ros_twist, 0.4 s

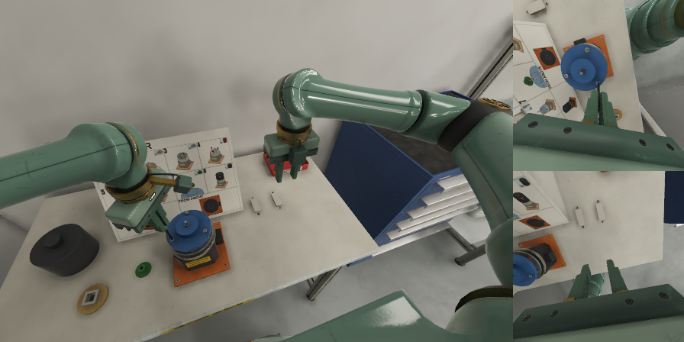R 422 -202 260, 0 0 -100, -2 -100 0, 30. L 391 105 238, 0 -1 -100, -86 50 0, 4. Base. Camera 119 -25 630, 66 -21 -72, -31 -95 0

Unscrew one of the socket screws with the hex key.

right_twist: {linear: {x: 0.000, y: 0.000, z: 0.000}, angular: {x: 0.00, y: 0.00, z: 0.00}}
right_gripper: {position: 0.030}
left_twist: {linear: {x: 0.002, y: 0.000, z: 0.002}, angular: {x: 0.01, y: -0.02, z: -2.05}}
left_gripper: {position: 0.000}
cmd_vel: {linear: {x: 0.000, y: 0.000}, angular: {z: 0.000}}
